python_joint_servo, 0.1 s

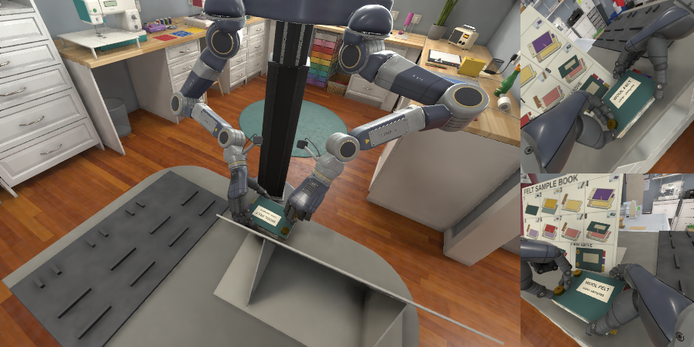R joints 85 31 -128 109 -7 -37 92, 435 -27 27, 22 66 -72, 97 -25 7, 96, tips 21 -8 124, 21 112 120, 1 102 124, -14 114 117, -28 111 98. L joints 45 79 -115 106 44 -39 45, 452 82 43, 1 0 -100, -78 63 -1, 16, tips 16 -30 125, 24 -63 126, 5 -59 124, -9 -41 57, -23 -41 53. Torso joints 520. Base. Camera 883 -4 597, -73 -5 -69, -14 99 7
right.servo_j([1.478, 0.533, -2.241, 1.907, -0.123, -0.646, 1.599])
right.gripper.move(0.096)
right.move_thumb(0.021, -0.008, 0.124)
right.move_index(0.021, 0.112, 0.120)
right.move_middle(0.001, 0.102, 0.124)
right.move_ring(-0.014, 0.114, 0.117)
right.move_little(-0.028, 0.111, 0.098)
left.servo_j([0.788, 1.384, -2.009, 1.858, 0.771, -0.683, 0.782])
left.gripper.move(0.016)
left.move_thumb(0.016, -0.030, 0.125)
left.move_index(0.024, -0.063, 0.126)
left.move_middle(0.005, -0.059, 0.124)
left.move_ring(-0.009, -0.041, 0.057)
left.move_little(-0.023, -0.041, 0.053)
torso.move(0.520)
base.move(0.000, 0.000, 0.000)

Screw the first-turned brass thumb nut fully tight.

right.servo_j([1.479, 0.532, -2.243, 1.905, -0.128, -0.643, 1.599])
right.gripper.move(0.085)
right.move_thumb(0.018, 0.000, 0.126)
right.move_index(0.021, 0.113, 0.120)
right.move_middle(0.002, 0.092, 0.125)
right.move_ring(-0.012, 0.114, 0.118)
left.servo_j([0.784, 1.381, -2.008, 1.858, 0.771, -0.686, 0.786])
left.gripper.move(0.020)
left.move_thumb(0.015, -0.026, 0.125)
left.move_index(0.024, -0.068, 0.125)
left.move_middle(0.006, -0.068, 0.125)
left.move_ring(-0.010, -0.040, 0.064)
left.move_little(-0.022, -0.040, 0.057)
